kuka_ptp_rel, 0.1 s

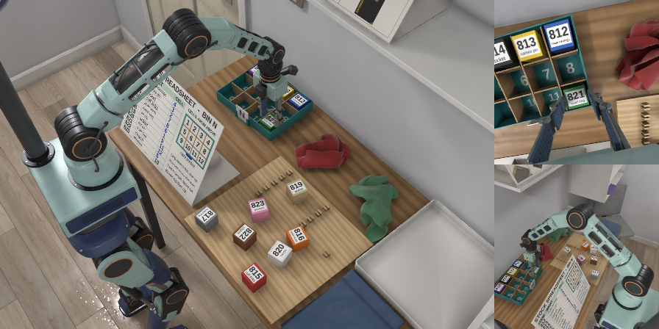R joints 7 55 12 81 -14 44 1, 612 9 877, 1 0 -100, 16 -99 0, 52. Torso joints 429. Base. Camera -92 -991 2251, 31 51 -80, 83 -56 -4

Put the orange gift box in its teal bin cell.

PTP_REL {A1 0.35, A2 -1.56, A3 0.22, A4 0.66, A5 0.26, A6 0.89, A7 -0.28}
